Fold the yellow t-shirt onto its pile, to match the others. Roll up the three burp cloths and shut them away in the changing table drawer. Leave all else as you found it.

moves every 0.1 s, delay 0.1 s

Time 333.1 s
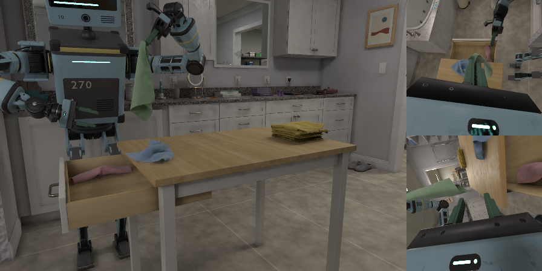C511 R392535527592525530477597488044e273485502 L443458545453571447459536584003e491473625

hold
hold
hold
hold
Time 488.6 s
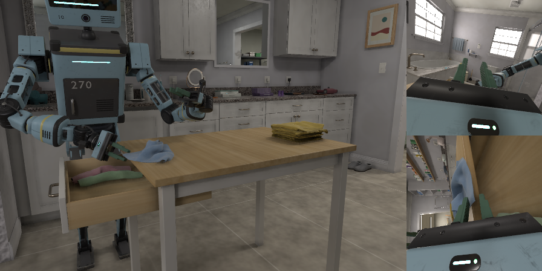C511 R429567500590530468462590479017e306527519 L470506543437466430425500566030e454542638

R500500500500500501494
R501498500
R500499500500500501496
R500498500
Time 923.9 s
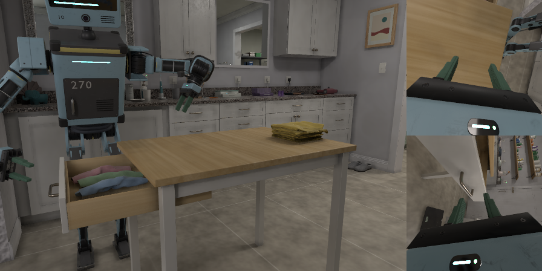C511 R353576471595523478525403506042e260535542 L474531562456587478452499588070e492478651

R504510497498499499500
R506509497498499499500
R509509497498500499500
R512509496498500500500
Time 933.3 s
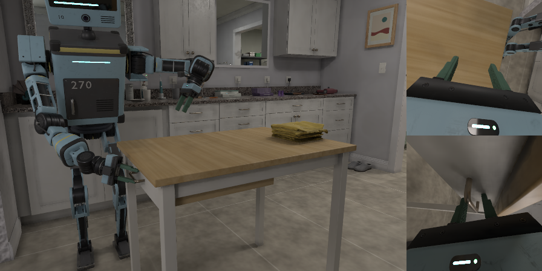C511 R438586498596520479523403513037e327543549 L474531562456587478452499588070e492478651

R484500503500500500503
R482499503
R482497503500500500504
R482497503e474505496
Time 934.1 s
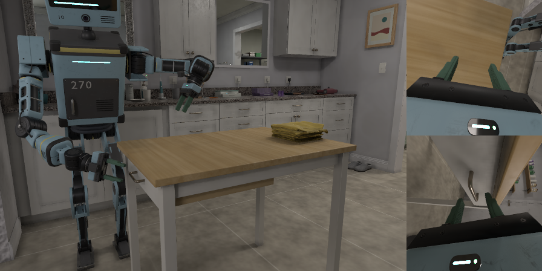C511 R422584500596520479523403513053e306547547 L474531562456587478452499588070e492478651

R477493502500500500504e472500497
R478493502e473498496
R478493501500500500504
R478494501
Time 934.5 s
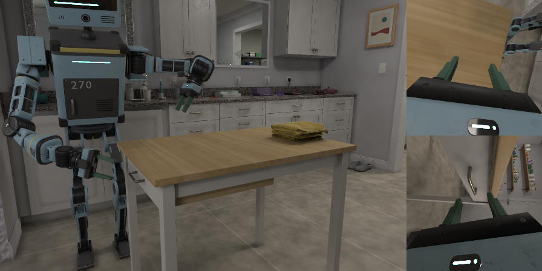C511 R412581501596520478523404513061e293546545 L474531562456587478452499588070e492478651

R480493501500499499505
R482493501
R484495501500500500504
R488496501
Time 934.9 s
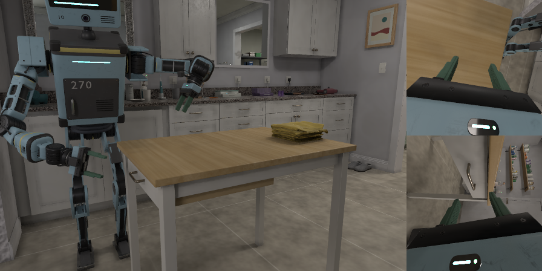C511 R404578501596520479523403513070e284545544 L474531562456587478452499588070e492478651

R490497500
R495498500
hold
hold
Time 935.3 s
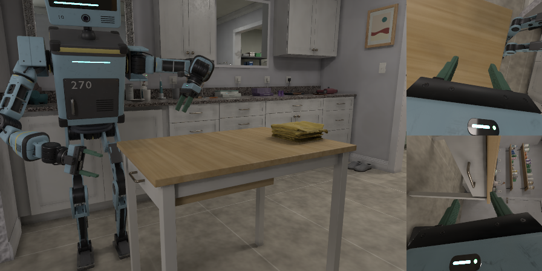C511 R401577501596520479523403513070e281544544 L474531562456587478452499588070e492478651

R500500500
hold
hold
R499501500
R499502500
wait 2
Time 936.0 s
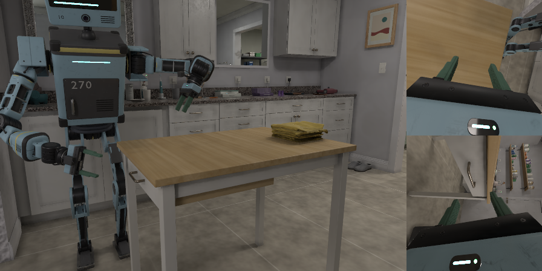C511 R401578501596520479523403513070e281545544 L474531562456587478452499588070e492478651

hold
hold
hold
hold
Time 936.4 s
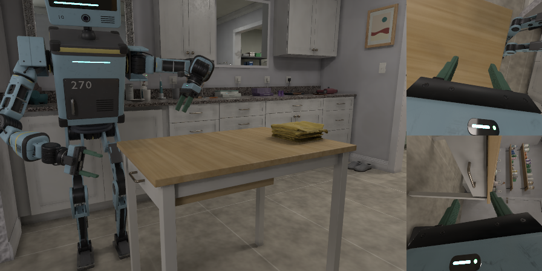C511 R401578501596520479523403513070e281545544 L474531562456587478452499588070e492478651

hold
hold
hold
hold
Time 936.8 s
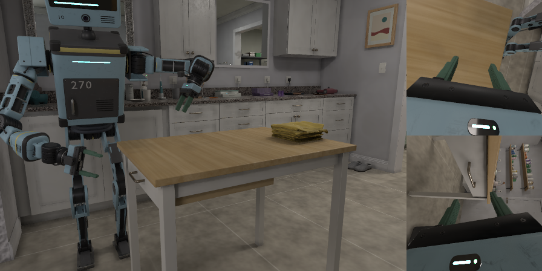C511 R401578501596520479523403513070e281545544 L474531562456587478452499588070e492478651

done
